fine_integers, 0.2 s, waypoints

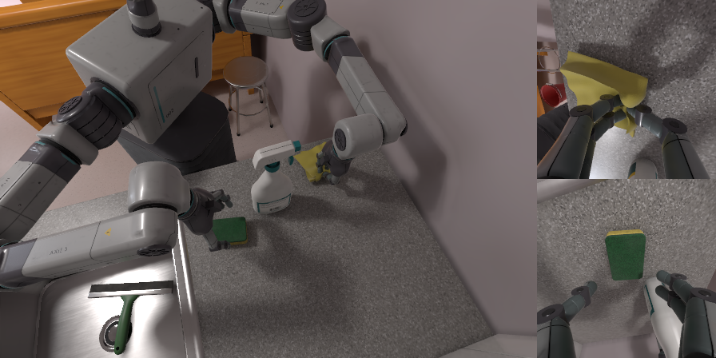R 475 -298 1002, 25 21 -95, -56 83 4, 81, tips 0 -50 145, 12 49 147, -12 48 147. L 627 -18 942, -15 15 -98, 69 -69 -22, 0, tips 0 8 144, 12 -7 146, -12 -5 145. Camera 663 -423 1602, -23 41 -88, 88 47 -1
47462,-29807,100218,-8155,27125,1928,8108,0,-4968,14540,1151,4863,14678,-1152,4838,14683,62660,-1823,94221,-27164,-11251,1281,0,0,838,14445,1151,-672,14591,-1152,-549,14544

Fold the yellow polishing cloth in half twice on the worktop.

47474,-29803,100214,-8156,27122,1933,8139,0,-4990,14538,1151,4897,14677,-1152,4873,14682,63012,-2186,94168,-27193,-11262,1216,0,0,-256,13902,1152,256,14167,-1152,248,14200
